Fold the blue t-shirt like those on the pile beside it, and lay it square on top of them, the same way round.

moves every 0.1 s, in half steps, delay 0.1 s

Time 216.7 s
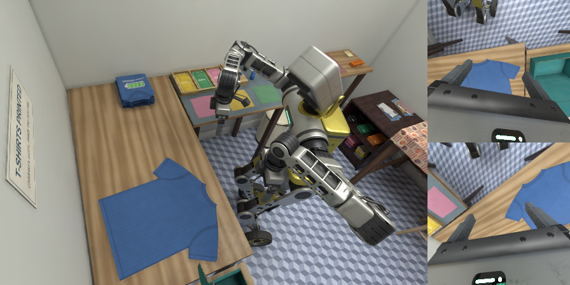C552 R530687421500600500502500400110e548647490 L566682352500600500502500400110e620641307

hold
R493502508
R484504521501502503500
R474504531502504505500
R469506535501504507500
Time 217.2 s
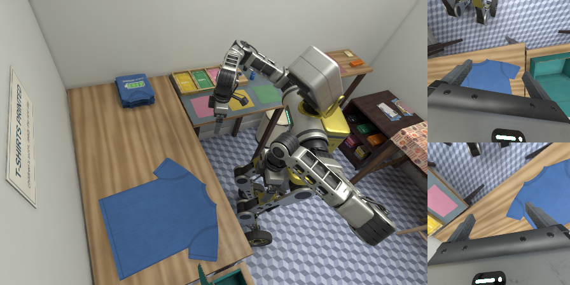C552 R528687423499600500501500400110e548647491 L566682352500600500502500400110e620641306

R466508541501502507500
R465508547501502507500
R463508550501504507500
R460508551502506508500
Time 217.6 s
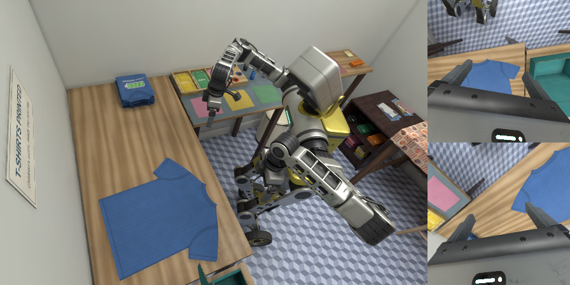C552 R520689433493600501499501400110e548649498 L566682352500600500502500400110e620641306

R457510554501506510500
R455512557501504510500
R452512562501504510500
R449512563501506510500
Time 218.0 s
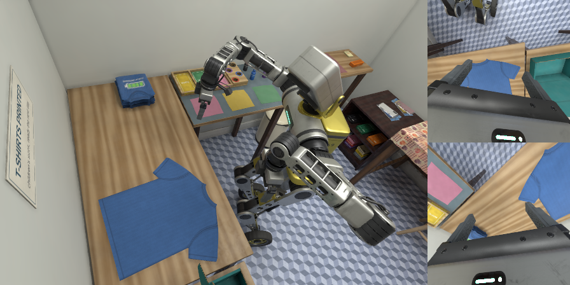C552 R510691445487599502495501400110e550651506 L566682352500600500502500400110e620641306

R448514565501506510500
R447514567500506512500
R449514568502506513500
R448512565502506513500
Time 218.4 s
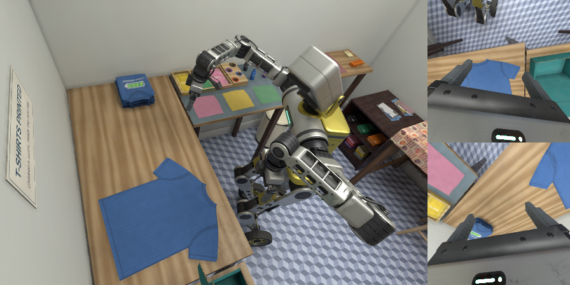C552 R499694460479598503490501400110e552654514 L566682352500600500502500400110e620641306

R448510565503506511500
R446510568501506510500
R446510568500506512500
R448510565500506512500
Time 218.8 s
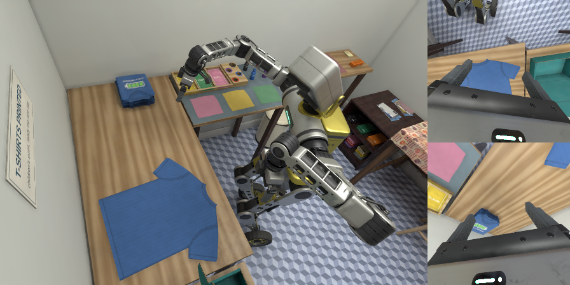C552 R487696474472596505486501401110e554656520 L566682352500600500502500400110e620641306

R450508561503506511500e507504513
R450508561503506511500e504502509
R451510560501504510500
R453512556501504510500
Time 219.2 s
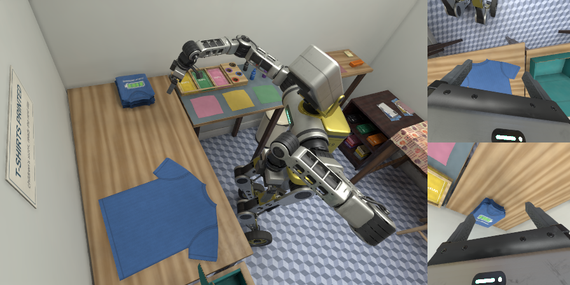C552 R476698488464593508481501402110e555658523 L566682352500600500502500400110e620641306

R456512551501504510500
R462508548501504510500
R466508545501504507500
R470506543501504507500
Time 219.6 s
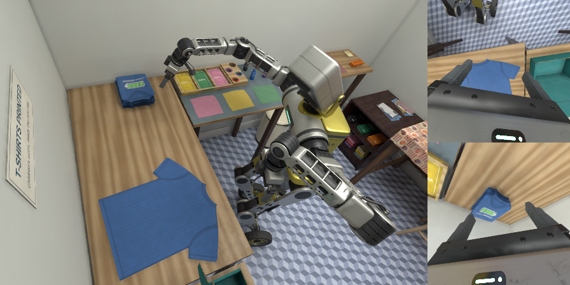C552 R467700499458590510478501402110e555661523 L566682352500600500502500400110e620641306

R472506537501504507500
R475504532502504505500
R481504522
R492502510501500503500
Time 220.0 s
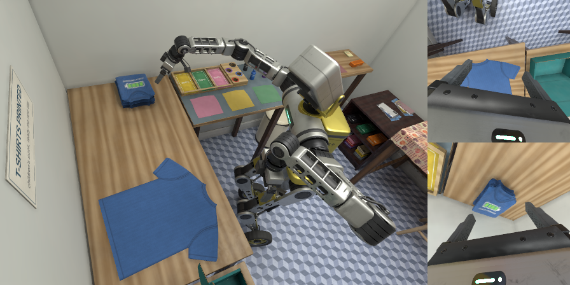C552 R461702506455589511476500403110e554662523 L566682352500600500502500400110e620641306

hold
hold
R502500497500500500496
R515500485
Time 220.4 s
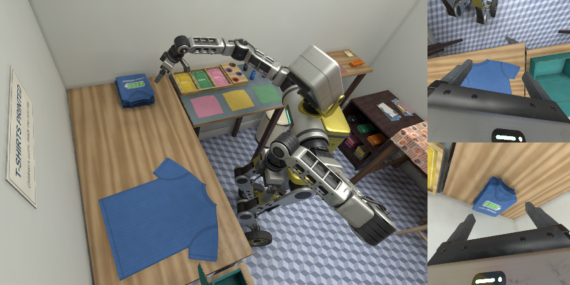C552 R461702507454588511476500403109e554662523 L566682352500600500502500400110e620641306

R529500473500502500495
R543502460
R550506450500502500494
R556506444500504500500
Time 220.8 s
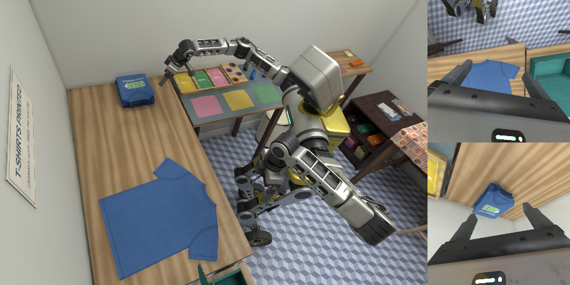C552 R468702500454588512475500403095e556662526 L566682352500600500502500400110e620641306

R559504439501504498494
R562506438
R563508439498502499495
R559506443
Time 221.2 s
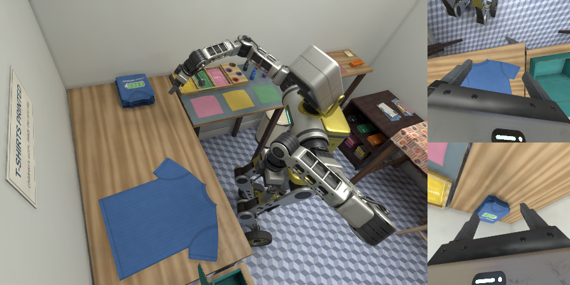C552 R479703489455588513473501404089e558661529 L566682352500600500502500400110e620641306

R552502447498502499496
R546502455
R537502463501502498500
R521502479
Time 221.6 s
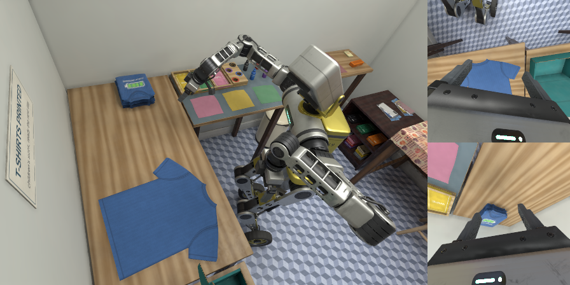C552 R491704478455588513471500404080e558660529 L566682352500600500502500400110e620641306

hold
hold
hold
hold
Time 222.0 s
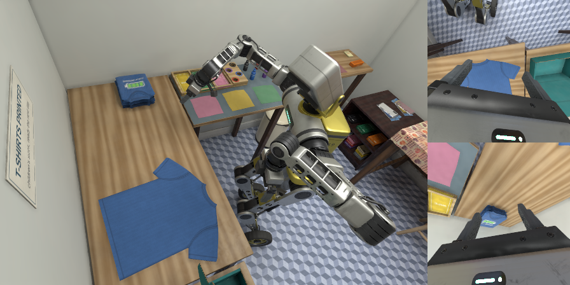C552 R493704475455588514471500404080e558660528 L566682352500600500502500400110e620641306

B501500506
B504500516
B507500528
R499500497 B510500539
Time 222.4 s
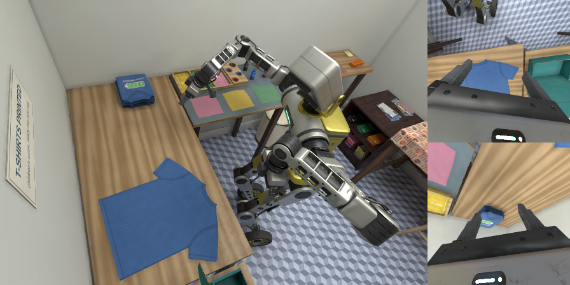C552 R491704471455588513474500403080e555660526 L567682350500600500505500400110e622641306

R499500497 L501500498 B513501549
R499500497 B515501557
B517501564
R499500497 B518501570
